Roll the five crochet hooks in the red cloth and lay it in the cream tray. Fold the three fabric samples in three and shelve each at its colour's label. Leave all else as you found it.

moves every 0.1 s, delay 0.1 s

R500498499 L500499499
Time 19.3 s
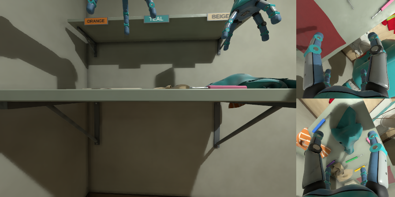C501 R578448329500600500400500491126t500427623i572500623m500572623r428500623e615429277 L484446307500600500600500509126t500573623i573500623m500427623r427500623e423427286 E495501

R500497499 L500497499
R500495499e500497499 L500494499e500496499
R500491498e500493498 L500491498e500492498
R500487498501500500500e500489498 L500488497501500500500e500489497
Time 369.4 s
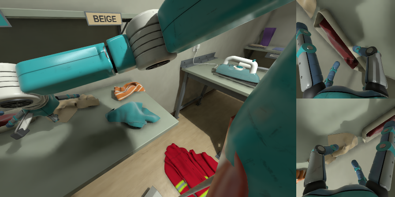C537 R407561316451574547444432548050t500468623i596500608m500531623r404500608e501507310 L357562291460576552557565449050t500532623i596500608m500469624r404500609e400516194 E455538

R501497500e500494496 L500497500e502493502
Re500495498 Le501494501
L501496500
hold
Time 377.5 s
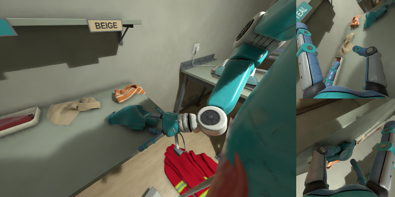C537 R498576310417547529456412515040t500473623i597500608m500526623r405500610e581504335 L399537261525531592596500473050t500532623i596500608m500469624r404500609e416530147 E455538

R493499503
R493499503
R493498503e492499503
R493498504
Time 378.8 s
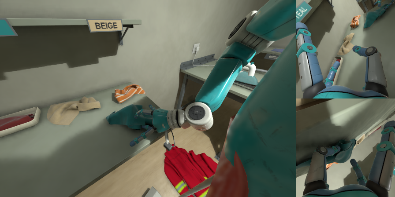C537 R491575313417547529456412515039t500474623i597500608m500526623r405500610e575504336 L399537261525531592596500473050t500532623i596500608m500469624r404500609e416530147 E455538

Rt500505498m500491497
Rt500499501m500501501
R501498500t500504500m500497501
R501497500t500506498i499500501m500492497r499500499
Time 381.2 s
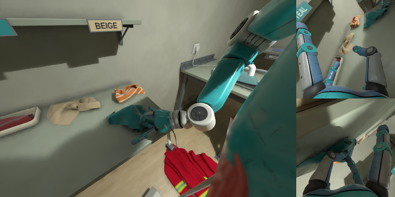C537 R493576313417547529456412515000t500496621i588500615m500503620r414500617e577504336 L399537261525531592596500473050t500532623i596500608m500469624r404500609e416530147 E455538

Ri494500504r503500502
Ri494500503r505500503
R500497500i495500503
R499494499
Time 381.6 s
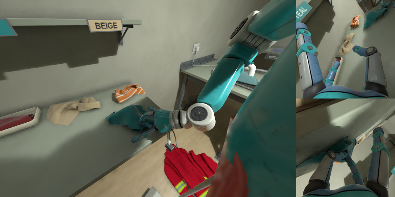C537 R493576313417547529456412515000t500496621i581500619m500504620r417500619e577504336 L399537261525531592596500473050t500532623i596500608m500469624r404500609e416530147 E455538

R498490499i496500502r502500501
R497487500i498500501r502500501
R496484500r502500501
R496483500i499500500r502500501
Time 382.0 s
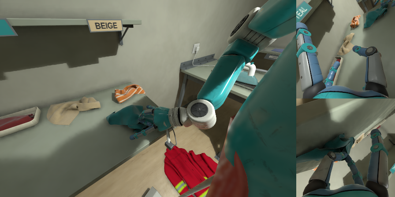C537 R492572313417547529456412515000t500496621i578500621m500504620r420500620e577502337 L399537261525531592596500473050t500532623i596500608m500469624r404500609e416530147 E455538

R496483500r502500501
R496483501i498500500
R496484501i498500501
R497487501r501500500
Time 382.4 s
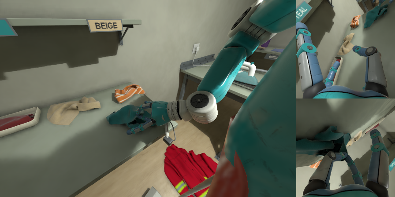C537 R490565313417547529456412515000t500496621i576500621m500504620r422500621e576498339 L399537261525531592596500473050t500532623i596500608m500469624r404500609e416530147 E455538

R498491500
Rr501500500
Rr502500501
hold
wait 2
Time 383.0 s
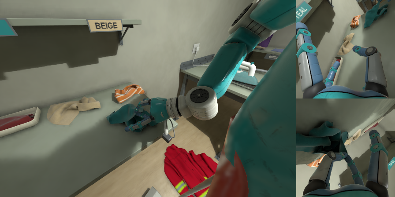C537 R489563313417547529456412515000t500496621i575500622m500504620r424500622e576497340 L399537261525531592596500473050t500532623i596500608m500469624r404500609e416530147 E455538

hold
R501495500e501497500 L501495500e500496500
R501490500e504493498 L501489500e499490499
R500483500e506488496 L500482500e499484499
R500478500e507484496 L500477499e499480500
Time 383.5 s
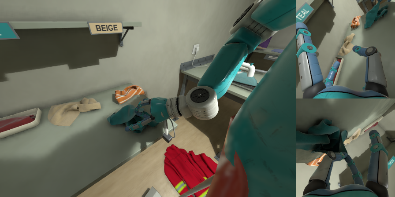C537 R489563313417547529456412515000t500496621i575500622m500504620r425500622e577498339 L399537261525531592596500473050t500532623i596500608m500469624r404500609e416530147 E455538

R501473499e507480497 L500473499e498478499
R500473499e505480498 L501474500e498478499
R500477500e504481498 L501477500e499479500
R500479500e503482498 L500479500e500480500
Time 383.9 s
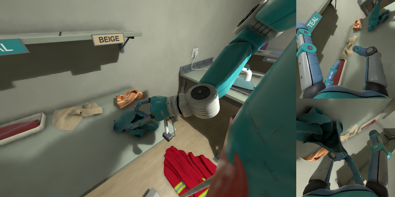C537 R489561313417547529456412515000t500496621i575500622m500504620r425500622e580498338 L399535261525531592596500473050t500532623i596500608m500469624r404500609e415530147 E455538

R501478500e503481498 L500478499e500480500
R501477499e503481498 L500478499e500480500
R501480500e502482498 L501480499e501480500
R500479500e502482498 L501479500e500480500
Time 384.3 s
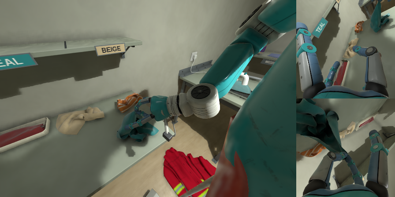C537 R489561313417547529456412515000t500496621i575500622m500504620r425500622e581499337 L399535261525531592596500473050t500532623i596500608m500469624r404500609e415530147 E455538

R500478500e502482498 L500478500e500480500
R500479499e502482498 L500478500e500480500
R500479499e502482498 L500479500e500479500
R501478500e503481498 L501478500e500479500
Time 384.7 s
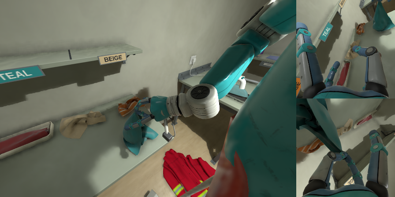C537 R489561313417547529456412515000t500496621i575500622m500504620r425500622e582500337 L399535261525531592596500473050t500532623i596500608m500469624r404500609e415530147 E455538

R501480500e503482497 L501480499e501480499
R500486500e502486496 L501486499e503482500
R500492499e502494497 L500493500e502490500
L500497500
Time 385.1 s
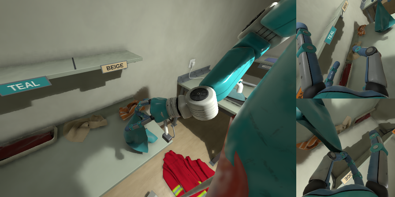C537 R489563314417547529456412515000t500496621i575500622m500504621r425500622e583501335 L399537261525531592596500473050t500532623i596500608m500469624r404500609e415530147 E455538

hold
hold
hold
hold
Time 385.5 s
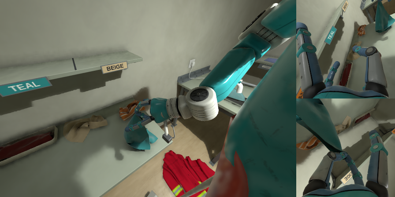C537 R489563313417547529456412515000t500496621i575500622m500504621r425500622e584501335 L399537261525531592596500473050t500532623i596500608m500469624r404500609e415529147 E455538

R498496501499498499500
R495494502499495498500
R493491503500491497500
R492489503500488497500
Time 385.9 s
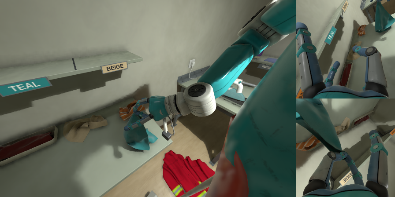C537 R488562314416549524453413513000t500496621i575500622m500504621r425500622e583499336 L399537261525531592596500473050t500532623i596500608m500469624r404500609e415529147 E455538

R491489504499486497500
R491489504499486498500
R490489504499486499500
R490489504500486499500
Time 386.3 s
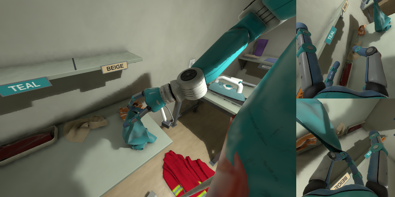C537 R483558315415552507448414504000t500496621i575500622m500504621r425500622e581489341 L399537261525531592596500473050t500532623i596500608m500469624r404500609e415529147 E455538

R490488504500486500500
R491488504499486501500
R491488504499487502500
R491488504499487502500
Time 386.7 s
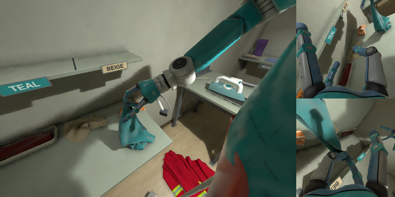C537 R479553317415551488449414494000t500496621i575500622m500504621r425500622e580483343 L399537261525531592596500473050t500532623i596500608m500469624r404500609e415529147 E455538

R491489504499487503500
R491489504500487504500
R493492503500489504500
R495493501500493503500
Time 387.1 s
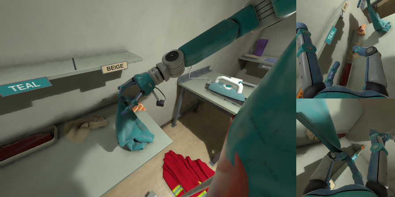C537 R475549318417547472455412485000t500496621i575500622m500504621r425500622e582487341 L399537261525531592596500473050t500532623i596500608m500469624r404500609e415529147 E455538

R497495500500497502500
hold
hold
hold
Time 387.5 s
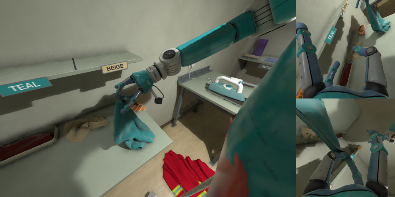C537 R474548318417545468458411483000t500496621i575500622m500504621r425500622e583491339 L399537261525531592596500473050t500532623i596500608m500469624r404500609e415529147 E455538

hold
hold
R501499499
hold
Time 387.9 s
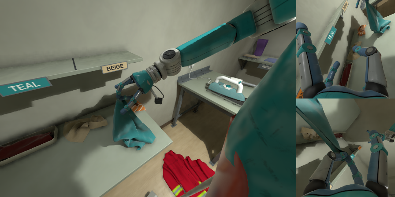C537 R474548318417545468458411484000t500496621i575500622m500504621r425500622e583491339 L399537261525531592596500473050t500532623i596500608m500469624r404500609e415529147 E455538

hold
hold
hold
hold
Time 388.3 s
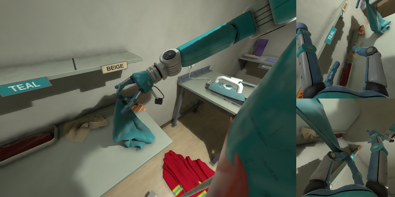C537 R474548318417545468458411484000t500496621i575500622m500504621r425500622e583491339 L399537261525531592596500473050t500532623i596500608m500469624r404500609e415529147 E455538

hold
hold
hold
hold
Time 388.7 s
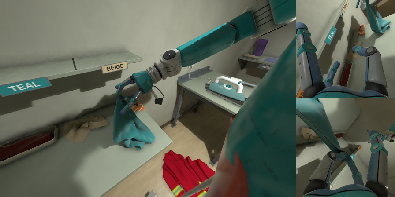C537 R474548318417545468458411484000t500496621i575500622m500504621r425500622e583491339 L399537261525531592596500473050t500532623i596500608m500469624r404500609e415529147 E455538

hold
hold
hold
hold
